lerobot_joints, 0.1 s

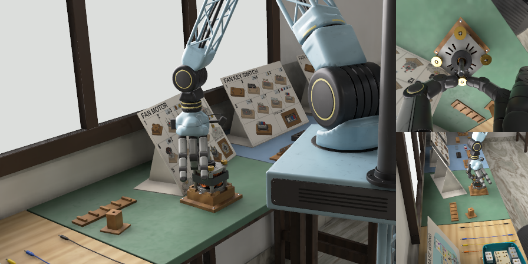R joints 43 38 20 119 -28 27 -115, 567 -246 918, 1 0 -100, -41 91 0, 14, tips 0 -19 159, 30 123 158, 0 18 161, -30 121 160. Torso joints 580. Base. Camera -184 1257 1524, 42 -86 -29, -90 -42 -6
{"j1.pos": 42.8, "j2.pos": 38.3, "j3.pos": 20.4, "j4.pos": 119.0, "j5.pos": -28.3, "j6.pos": 27.0, "j7.pos": -115.1, "grip.pos": 9, "thumb_x.pos": 0.0, "thumb_y.pos": -19.1, "thumb_z.pos": 158.7, "index_x.pos": 30.3, "index_y.pos": 123.1, "index_z.pos": 158.5, "middle_x.pos": 0.0, "middle_y.pos": 17.7, "middle_z.pos": 161.3, "ring_x.pos": -30.3, "ring_y.pos": 120.8, "ring_z.pos": 160.4, "t1.pos": 580.2, "forward.pos": 0.0, "left.pos": 0.0, "turn_left.pos": 0.0}

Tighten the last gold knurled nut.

{"j1.pos": 42.6, "j2.pos": 38.4, "j3.pos": 20.2, "j4.pos": 119.1, "j5.pos": -28.5, "j6.pos": 26.7, "j7.pos": -114.9, "grip.pos": 0, "thumb_x.pos": 0.0, "thumb_y.pos": -11.1, "thumb_z.pos": 153.7, "index_x.pos": 30.3, "index_y.pos": 119.1, "index_z.pos": 161.5, "middle_x.pos": 0.0, "middle_y.pos": 0.8, "middle_z.pos": 153.2, "ring_x.pos": -30.3, "ring_y.pos": 118.8, "ring_z.pos": 161.4, "t1.pos": 580.0, "forward.pos": 0.1, "left.pos": 0.0, "turn_left.pos": 0.0}
